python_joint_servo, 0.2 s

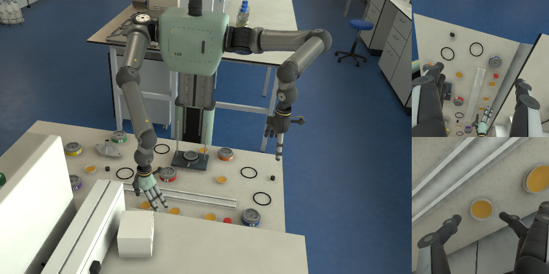R joints 76 -1 -122 41 -59 13 79, 623 -73 50, 0 -1 -100, 49 87 -1, 72, tips 0 -46 145, 23 102 130, 0 43 147, -23 102 130. L joints 128 64 -132 104 -80 14 -45, 483 431 333, 0 -1 -100, 98 18 0, 126, tips 0 76 145, 23 -74 147, 0 -74 147, -23 -74 147. Torso joints 881. Base. Camera 1661 288 1162, -81 -9 -58, -16 98 7
right.servo_j([1.330, -0.024, -2.127, 0.708, -1.024, 0.227, 1.380])
right.gripper.move(0.072)
right.move_thumb(0.000, -0.046, 0.145)
right.move_index(0.023, 0.102, 0.130)
right.move_middle(0.000, 0.043, 0.147)
right.move_ring(-0.023, 0.102, 0.130)
left.servo_j([2.240, 1.125, -2.305, 1.813, -1.389, 0.241, -0.783])
left.gripper.move(0.126)
left.move_thumb(0.000, 0.076, 0.145)
left.move_index(0.023, -0.074, 0.147)
left.move_middle(0.000, -0.074, 0.147)
left.move_ring(-0.023, -0.074, 0.147)
torso.move(0.881)
base.move(0.000, 0.000, 0.000)

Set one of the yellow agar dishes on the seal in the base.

right.servo_j([1.328, -0.024, -2.128, 0.710, -1.018, 0.217, 1.381])
right.move_thumb(0.000, -0.045, 0.145)
left.servo_j([2.239, 1.124, -2.305, 1.812, -1.388, 0.241, -0.783])
